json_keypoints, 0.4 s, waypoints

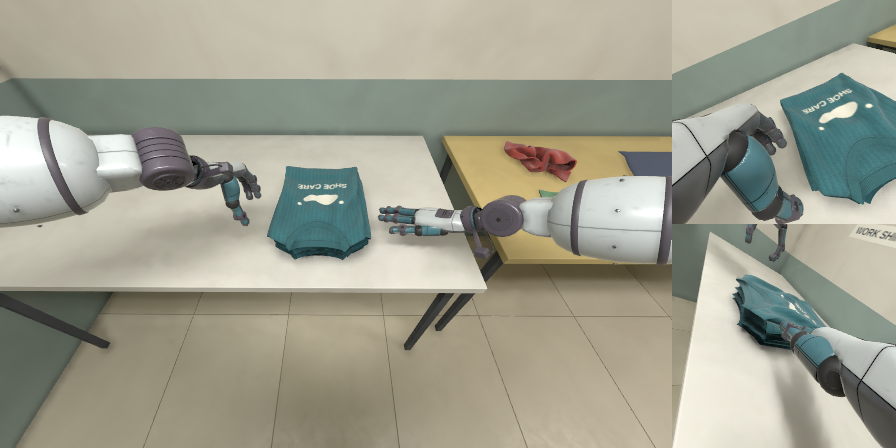R 644 -234 849, 11 15 -98, 58 79 19, 35, tips 73 128 92, 38 177 120, 6 190 126. L 667 231 977, -3 -20 -98, -100 2 3, 79, tips 21 -8 153, 30 -108 154, 5 -108 154. Base. Head 0 49. Camera 190 1 1449, 66 0 -75, 0 -100 0
{"right": {"points": [630.7, -252.0, 966.6, 628.3, -255.8, 843.5, 660.4, -211.8, 854.0], "thumb": [73.1, 127.7, 92.0], "index": [37.6, 177.4, 119.8], "middle": [6.4, 189.7, 125.8]}, "left": {"points": [671.6, 255.9, 1094.4, 617.8, 232.2, 978.6, 717.1, 230.7, 975.4], "thumb": [20.8, -8.3, 153.1], "index": [30.3, -108.2, 154.4], "middle": [5.3, -108.0, 154.5]}, "base": [0.0, 0.0, 0.000], "head": [0.001, 0.851]}

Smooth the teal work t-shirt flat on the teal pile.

{"right": {"points": [640.6, -262.2, 942.6, 639.4, -259.4, 819.4, 665.4, -212.4, 832.7], "thumb": [72.7, 127.9, 92.0], "middle": [5.9, 189.4, 126.0]}, "left": {"points": [671.6, 255.4, 1094.3, 617.5, 231.6, 978.5, 717.4, 230.1, 975.3], "thumb": [20.9, -7.9, 153.1], "index": [30.3, -108.5, 154.4], "middle": [5.3, -108.2, 154.5]}, "head": [-0.001, 0.851]}
